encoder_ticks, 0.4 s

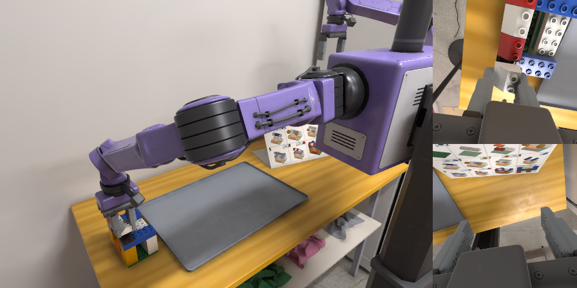R joints 127 53 75 93 65 131 172, 495 -278 474, 0 0 -100, 0 -100 0, 94. L joints 78 108 76 91 -65 -76 14, 284 654 131, 0 0 -100, 19 -98 0, 31. Torso joints 842. Base. Camera -330 700 640, 80 -42 -43, -47 -88 -2
3495,2656,2903,3108,2785,3543,4003,94,2930,3276,2912,3082,1308,1186,2206,31,842,0,0,2048

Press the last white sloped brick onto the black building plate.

3495,2655,2903,3107,2785,3542,4003,94,2926,3261,2884,3070,1300,1225,2193,0,842,0,0,2048
